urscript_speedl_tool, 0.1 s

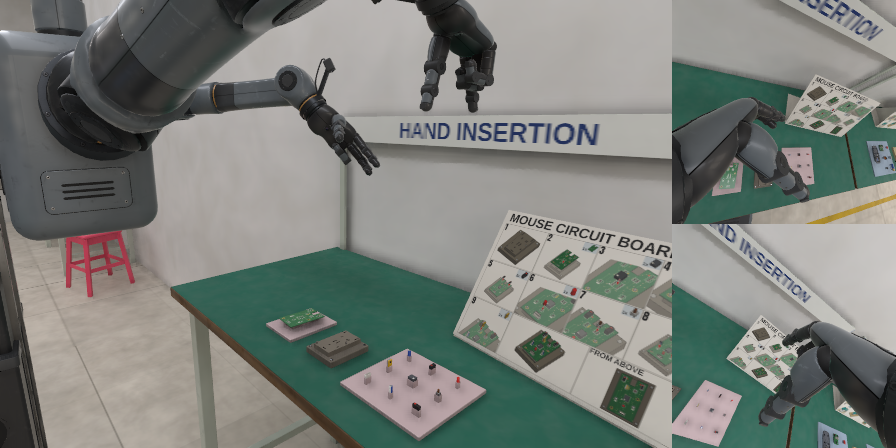R 178 -24 666, 0 100 0, 82 0 57, 71, tips 17 -13 122, 29 105 124, 6 44 75, -13 40 67. L 42 66 907, 31 50 -81, -60 -56 -58, 96, tips 17 13 122, 29 -106 123, 6 -107 125, -13 -41 67. Base. Camera 460, 0 24 97, 100 0 0

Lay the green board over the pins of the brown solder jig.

speedl(in_tool([0.000, 0.000, 0.000, 0.00, 0.00, 0.00]), a=5) # right
rq_move(67) # right
set_thumb([0.000, 0.000, 0.000]) # right
set_index([0.000, 0.000, 0.000]) # right
set_middle([0.000, 0.000, 0.000]) # right
set_ring([0.000, 0.000, 0.000]) # right
speedl(in_tool([0.011, 0.028, 0.141, -0.79, 1.44, -1.44]), a=5) # left
rq_move(0) # left
set_thumb([0.000, 0.000, 0.000]) # left
set_index([0.000, 0.000, 0.000]) # left
set_middle([0.000, 0.000, 0.000]) # left
set_ring([0.000, 0.000, 0.000]) # left
set_base([0.000, 0.000, 0.00])
